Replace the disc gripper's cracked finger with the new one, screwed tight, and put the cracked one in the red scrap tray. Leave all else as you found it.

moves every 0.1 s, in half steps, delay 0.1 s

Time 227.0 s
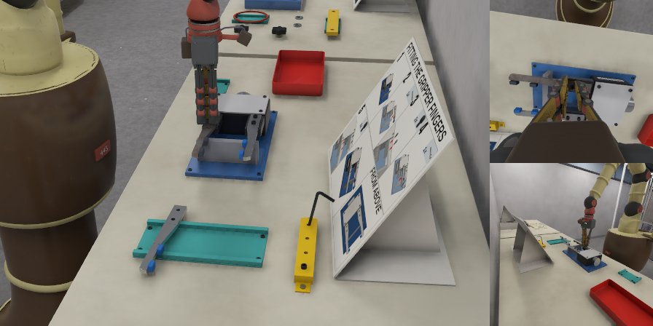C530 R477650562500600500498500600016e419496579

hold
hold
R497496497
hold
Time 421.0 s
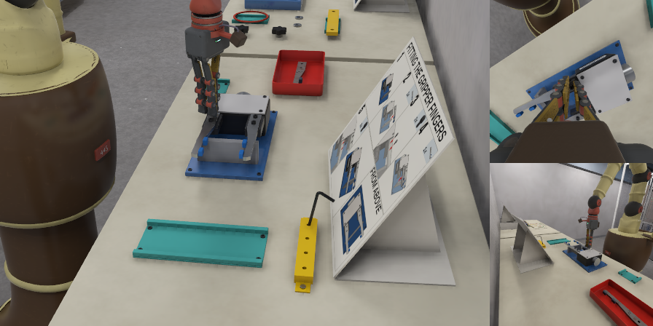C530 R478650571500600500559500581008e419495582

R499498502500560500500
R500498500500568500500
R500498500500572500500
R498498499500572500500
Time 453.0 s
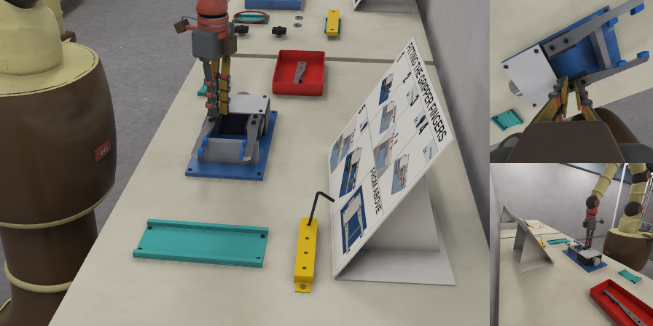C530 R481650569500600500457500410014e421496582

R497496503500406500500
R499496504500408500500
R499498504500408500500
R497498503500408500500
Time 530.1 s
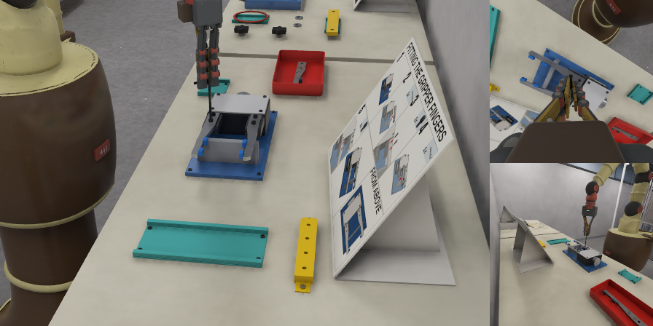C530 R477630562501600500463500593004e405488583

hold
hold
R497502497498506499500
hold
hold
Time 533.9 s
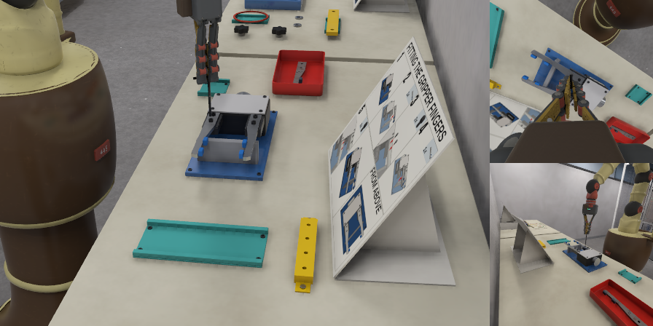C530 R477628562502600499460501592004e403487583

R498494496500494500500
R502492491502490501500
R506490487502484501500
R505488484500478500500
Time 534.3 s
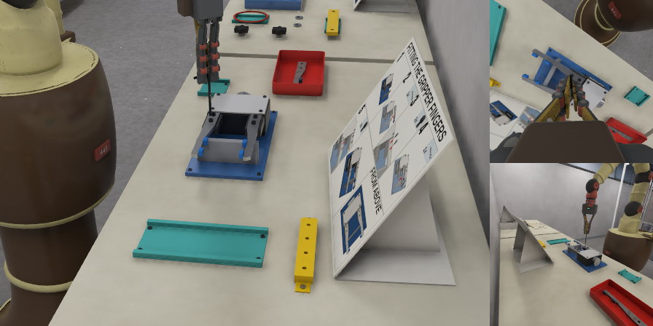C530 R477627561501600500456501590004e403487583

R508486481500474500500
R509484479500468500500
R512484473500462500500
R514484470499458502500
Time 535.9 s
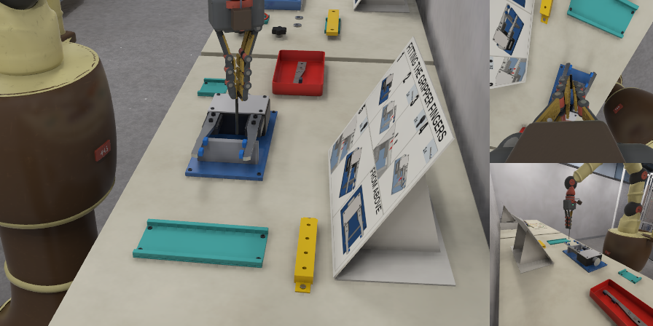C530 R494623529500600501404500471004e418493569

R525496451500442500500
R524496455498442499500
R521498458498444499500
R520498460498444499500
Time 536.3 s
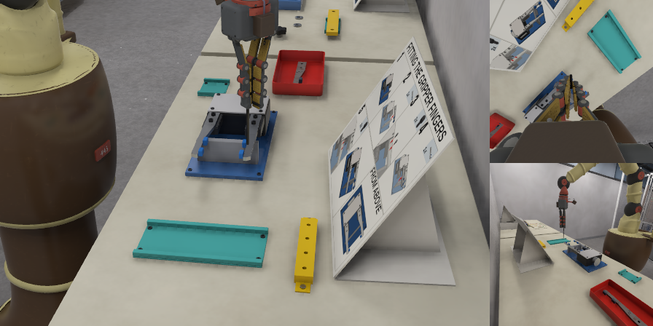C530 R500623519499600501425500433004e424496563

R520498460501442498500
R522498461500442500500
R521502465498442499500
R521506468498442499500
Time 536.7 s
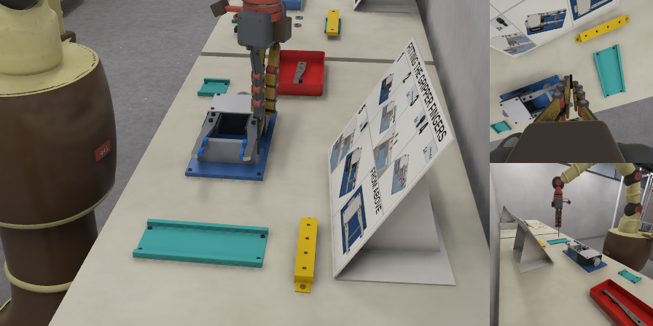C530 R505623510499600501460501408004e428500558

R524506468498442499500
R526506465500442500500
R527508468500442500500
R523510469500444497500
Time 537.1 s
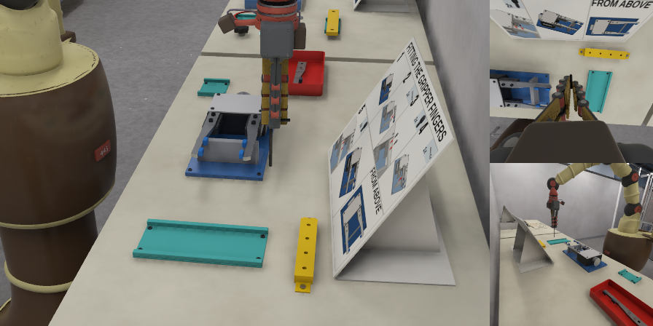C530 R510625503499600501503501400004e434505553

R521512471500444497500
R524512473498442499500
R527516473500442500500
R526518475500446500500
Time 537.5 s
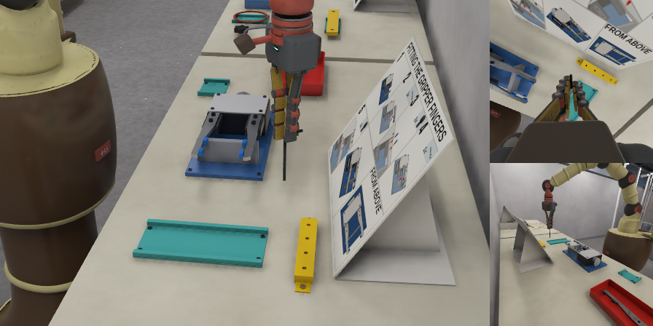C530 R515628497499600501539501408004e439511548

R521518478498452499500
R518516481498456499500
R515516484498460499500
R511522486498466499500
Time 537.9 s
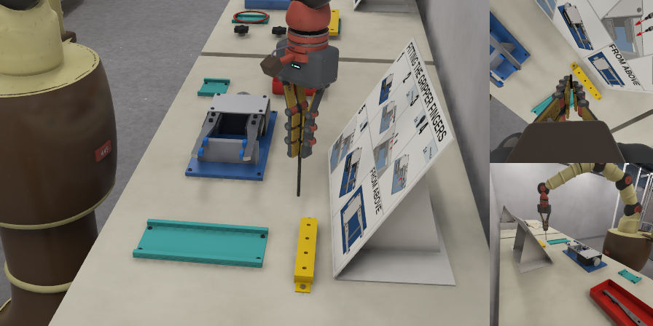C530 R521633491498600500574501433004e443517544

R509524489498472499500
R509524492499476502500
R508518494499482502500
R504514495498486499500
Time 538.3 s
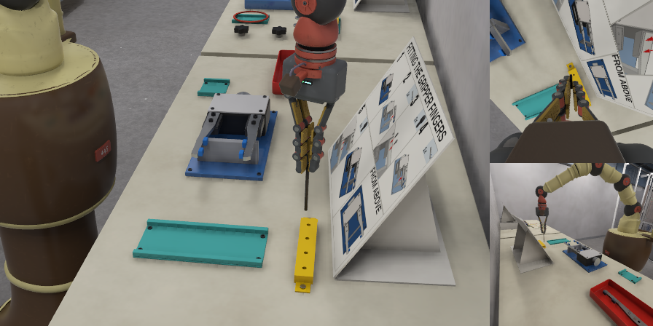C530 R524637488498600500586501449004e447522542

R501510498498492499500
R499508502
R499506502
R499506502
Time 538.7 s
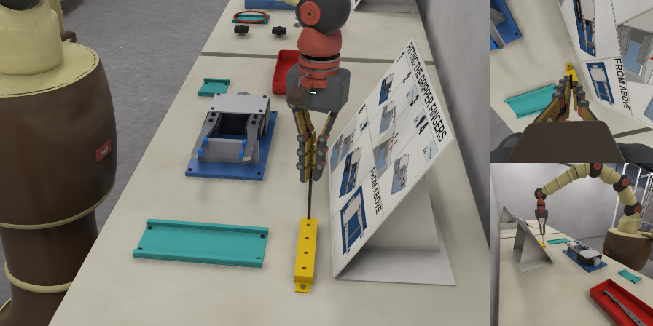C530 R525641487498600499590501457004e448524541

R499504502
R499502502
R499500502
R497500500
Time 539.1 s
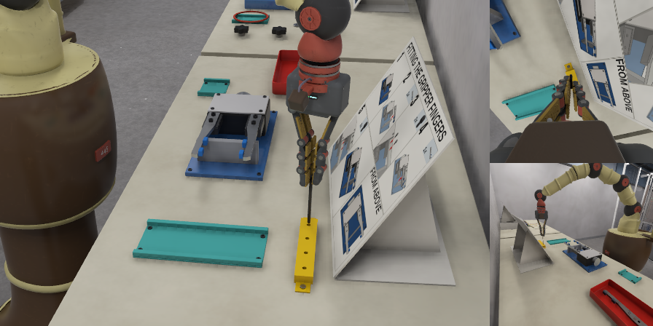C530 R525643487498600499590501457004e449525541

hold
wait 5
R497496503
R499496504
R499496504
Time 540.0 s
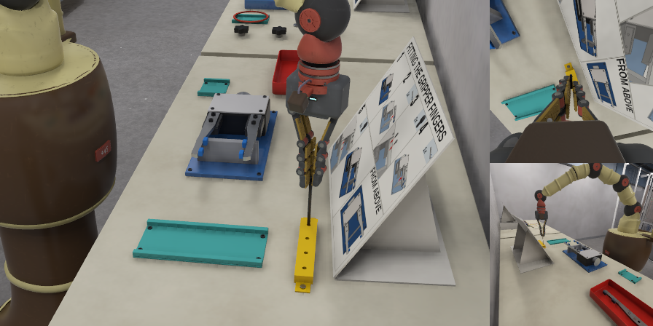C530 R525644487498600499590501457004e449525541

hold
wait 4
R500496500
hold
hold
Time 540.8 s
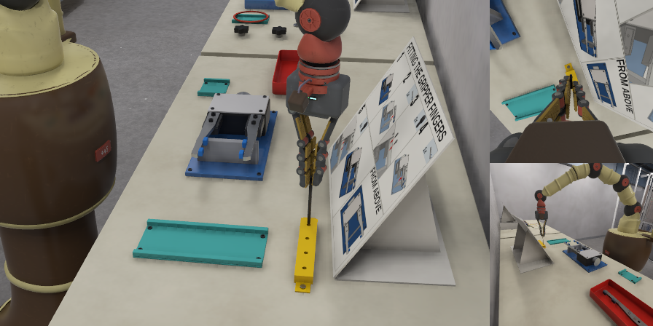C530 R525644487498600499590501457004e449525541

R497498500
hold
R497498503
hold
R499498502
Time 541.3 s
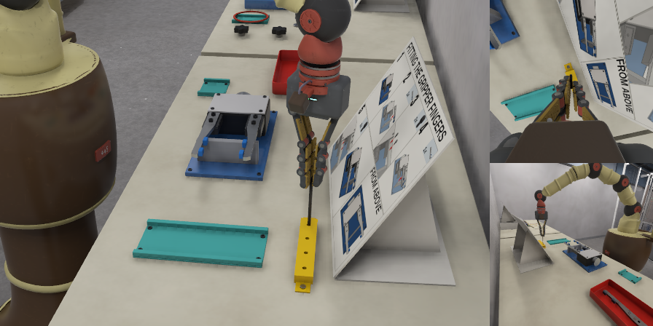C530 R525644487498600499590501457004e449526541

R499498502
hold
R499500502
hold
R497502503
R499496502
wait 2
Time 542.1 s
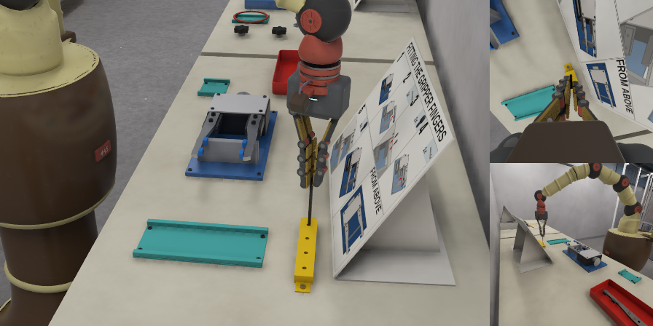C530 R526644487498600499590501457004e449526541

hold
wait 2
R496496502
hold
hold
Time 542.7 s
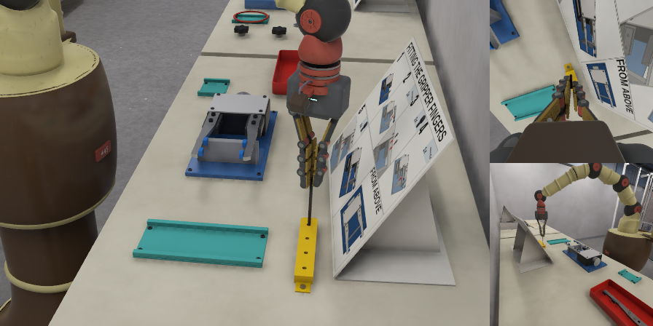C530 R525644487498600499590501457004e449526541

R497496500
hold
R497496500
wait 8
R497496500
hold
R497498500
hold
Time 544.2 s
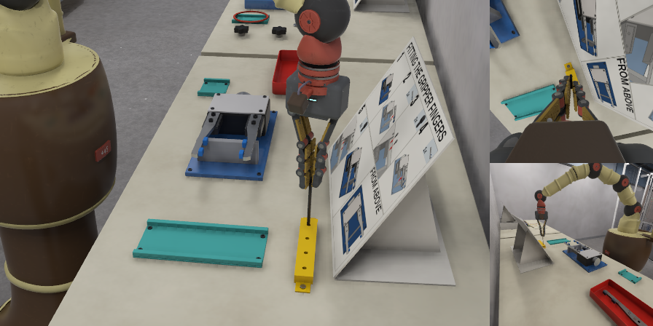C530 R525644486498600499590501457004e449526541

hold
R497498500
hold
R499498502
R499498502
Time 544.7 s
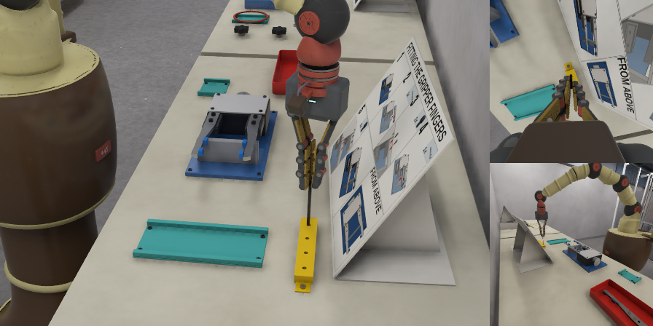C530 R525645486498600499590501457004e449526540

hold
R497500503
hold
R496500502
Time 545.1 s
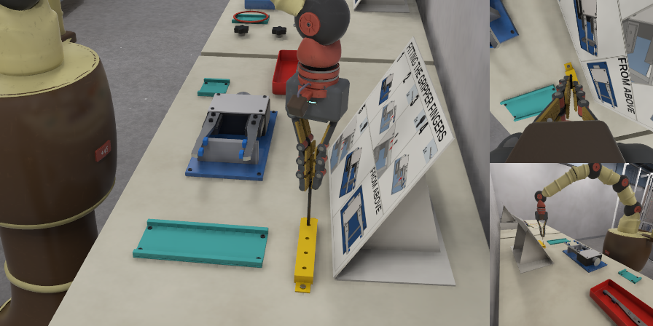C530 R525645486498600499590501457004e449526540

hold
R496500502
hold
R496500502
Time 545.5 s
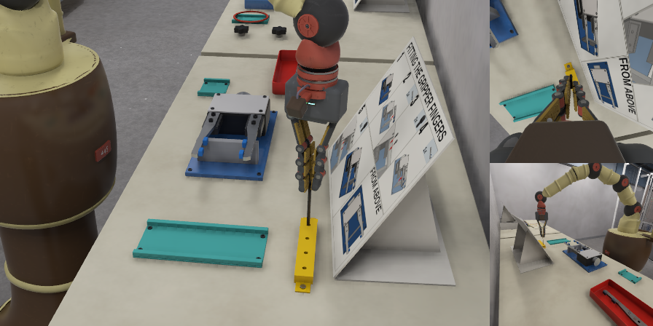C530 R525646486498600499590501457004e449526540

R496500502
R496500502
R499500502
R499500502
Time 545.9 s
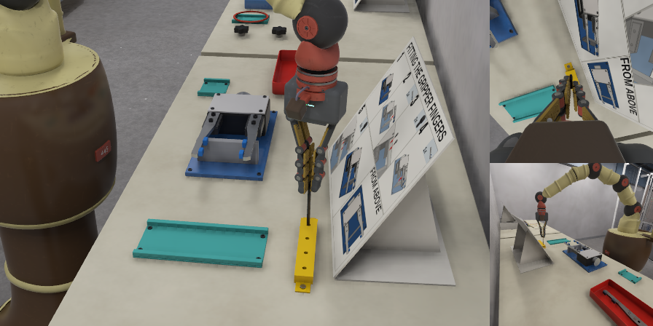C530 R525646486499600499590501457004e449526540

R499500502
hold
R499498502
R499500502
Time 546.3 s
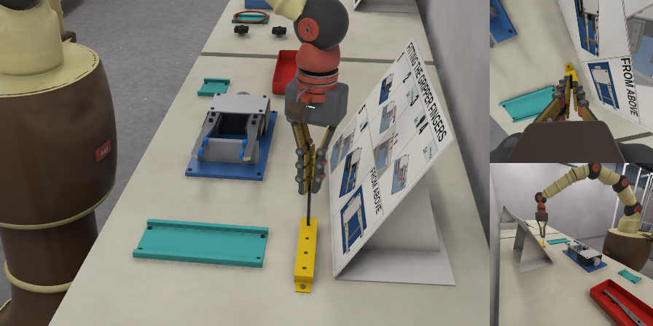C530 R525647486498600499590501457004e449527540

hold
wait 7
R497496500500500500514
R497496500500500500508
hold
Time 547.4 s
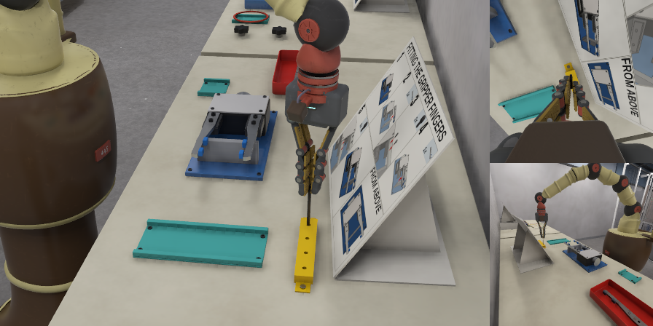C530 R525647486498600499590501457004e449527540

hold
hold
hold
R497496503500500500512
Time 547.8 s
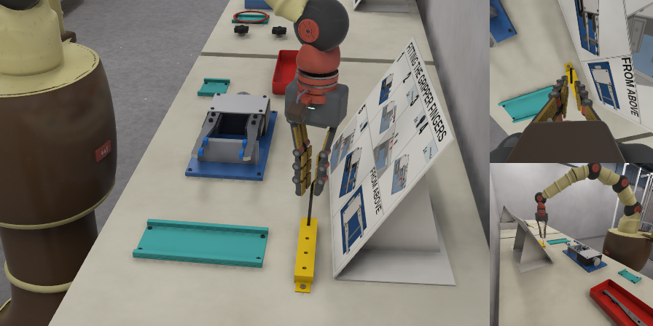C530 R525647486498600499590501457014e449527540

hold
hold
hold
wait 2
R499496502
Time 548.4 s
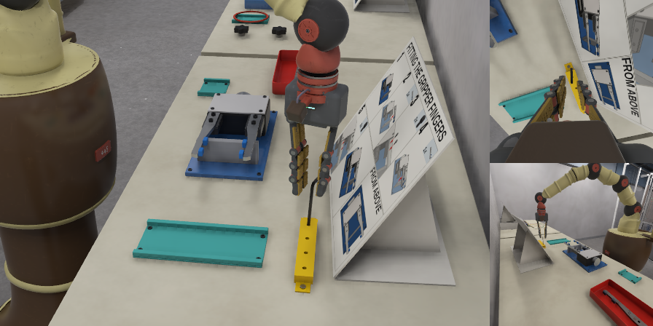C530 R525647486498600499590501457026e449527540

R499494502
R499488502
R499484502
R499478502
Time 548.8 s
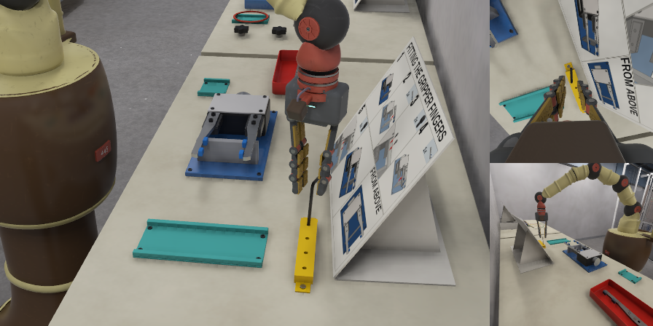C530 R525646486498600499590501457026e449527540

R497474503
R497472503
R499474504
R499476504
